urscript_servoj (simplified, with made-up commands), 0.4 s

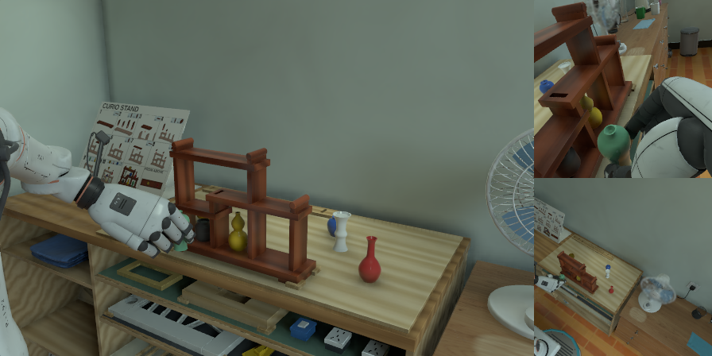R joints -44 -7 119 -85 94 140, 536 143 82, 70 1 -71, 0 -100 -1, 13, tips 21 42 176, 22 89 178, 10 64 88, -14 61 80, -31 60 72. Torso joints 256. Base. Camera -153 -505 475, 82 51 -28, 53 -85 0
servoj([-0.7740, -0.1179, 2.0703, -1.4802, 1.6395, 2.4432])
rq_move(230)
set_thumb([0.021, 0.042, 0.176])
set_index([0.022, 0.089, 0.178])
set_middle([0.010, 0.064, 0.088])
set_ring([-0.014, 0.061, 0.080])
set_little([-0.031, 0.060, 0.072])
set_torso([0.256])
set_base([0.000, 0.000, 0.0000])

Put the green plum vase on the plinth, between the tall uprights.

servoj([-0.6344, -0.2435, 2.1897, -1.4625, 1.5133, 2.4176])
rq_move(255)
set_thumb([0.022, 0.056, 0.172])
set_index([0.024, 0.075, 0.174])
set_middle([0.009, 0.063, 0.089])
set_ring([-0.014, 0.061, 0.079])
set_little([-0.031, 0.060, 0.073])
